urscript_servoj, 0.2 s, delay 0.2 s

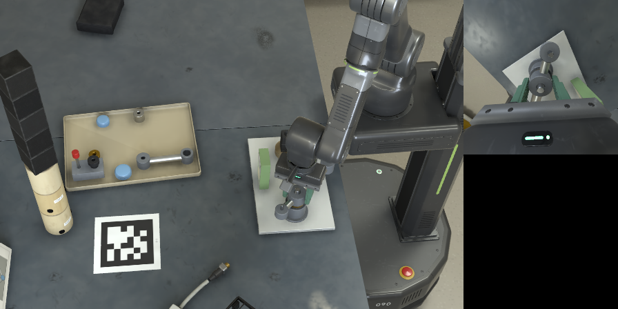R joints -55 42 109 0 29 -7, 330 277 844, 0 0 -100, 89 -46 0, 46. Torso joints 472. Base. Camera 616 1306 2353, -7 -61 -79, -99 10 1
servoj([-0.9650, 0.7278, 1.9044, 0.0058, 0.5085, -0.1274])
rq_move(148)
set_torso([0.472])
set_base([0.000, 0.000, 0.0000])

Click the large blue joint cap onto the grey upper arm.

servoj([-0.9653, 0.7064, 1.9053, 0.0046, 0.5292, -0.1229])
rq_move(116)
set_base([0.000, 0.000, 0.0002])
